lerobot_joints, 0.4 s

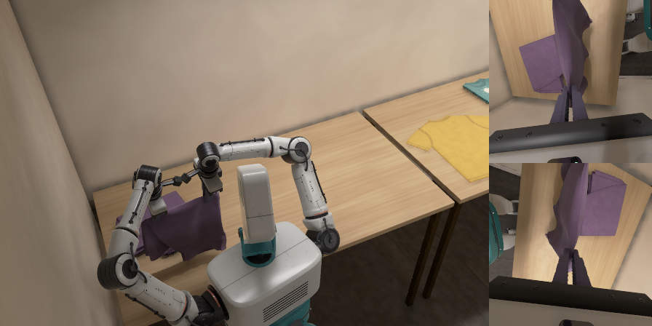R joints 141 10 -92 83 124 -100 -10, 389 -4 1102, 27 -3 -96, 96 -10 27, 9. L joints 168 32 -132 97 140 -85 -52, 409 187 1103, 27 -3 -96, -96 10 -27, 8. Torso joints 208. Base. Camera -691 479 2278, 65 -39 -66, -55 -83 -6
{"right_j1.pos": 141.4, "right_j2.pos": 10.3, "right_j3.pos": -92.2, "right_j4.pos": 83.0, "right_j5.pos": 124.1, "right_j6.pos": -99.8, "right_j7.pos": -10.0, "right_grip.pos": 7, "left_j1.pos": 168.0, "left_j2.pos": 31.8, "left_j3.pos": -132.4, "left_j4.pos": 97.3, "left_j5.pos": 139.9, "left_j6.pos": -85.2, "left_j7.pos": -51.9, "left_grip.pos": 6, "t1.pos": 208.3, "forward.pos": 0.0, "left.pos": 0.0, "turn_left.pos": 0.0}

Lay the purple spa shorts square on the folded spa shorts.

{"right_j1.pos": 139.9, "right_j2.pos": 8.8, "right_j3.pos": -91.7, "right_j4.pos": 79.9, "right_j5.pos": 123.7, "right_j6.pos": -99.2, "right_j7.pos": -12.4, "right_grip.pos": 4, "left_j1.pos": 165.8, "left_j2.pos": 32.2, "left_j3.pos": -131.0, "left_j4.pos": 95.7, "left_j5.pos": 137.2, "left_j6.pos": -88.4, "left_j7.pos": -50.8, "left_grip.pos": 4, "t1.pos": 208.3, "forward.pos": 0.0, "left.pos": 0.0, "turn_left.pos": 0.0}
